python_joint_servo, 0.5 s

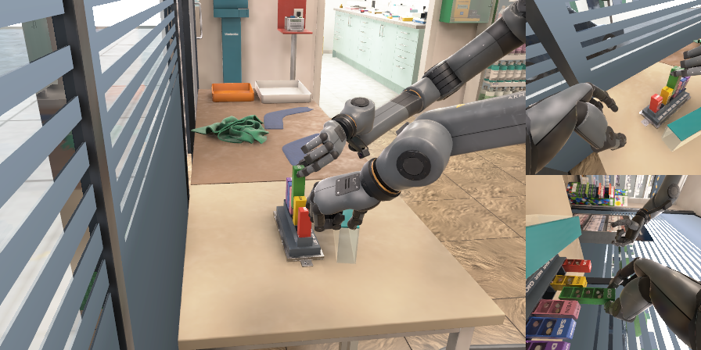R joints 32 32 -49 74 -52 8 41, 685 -14 171, 84 14 -53, 2 96 28, 6, tips 16 30 123, 25 62 124, 6 45 63, -14 43 56. L joints 61 69 -79 91 95 -25 26, 654 224 172, -9 -42 -90, -98 20 1, 28, tips 17 -16 123, 26 -77 125, 6 -44 75, -13 -40 66. Torso joints 757. Base. Camera 807 884 552, -4 -91 -40, -100 4 1
right.servo_j([0.563, 0.556, -0.853, 1.285, -0.912, 0.137, 0.719])
right.gripper.move(0.006)
right.move_thumb(0.016, 0.030, 0.123)
right.move_index(0.025, 0.062, 0.124)
right.move_middle(0.006, 0.045, 0.063)
right.move_ring(-0.014, 0.043, 0.056)
left.servo_j([1.058, 1.202, -1.378, 1.596, 1.653, -0.433, 0.461])
left.gripper.move(0.028)
left.move_thumb(0.017, -0.016, 0.123)
left.move_index(0.026, -0.077, 0.125)
left.move_middle(0.006, -0.044, 0.075)
left.move_ring(-0.013, -0.040, 0.066)
torso.move(0.757)
base.move(0.000, 0.000, 0.000)

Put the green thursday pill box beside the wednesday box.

right.servo_j([0.532, 0.506, -0.811, 1.243, -0.912, 0.165, 0.653])
right.gripper.move(0.000)
right.move_thumb(0.019, 0.044, 0.119)
right.move_index(0.024, 0.047, 0.119)
right.move_ring(-0.013, 0.043, 0.056)
left.move_index(0.027, -0.077, 0.125)
